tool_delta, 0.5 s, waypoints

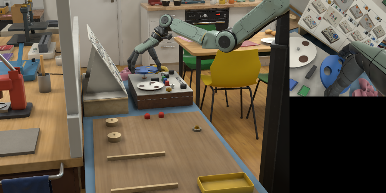R -16 531 1876, -2 100 -5, -98 -3 -17, 115, tips 21 -21 143, 27 112 150, 5 115 151, -16 110 146. Base. Camera 656, -1 34 94, 100 2 0

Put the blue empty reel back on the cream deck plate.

R490501503499499501485t496513502i499482501m501489500r501496500 B500500500
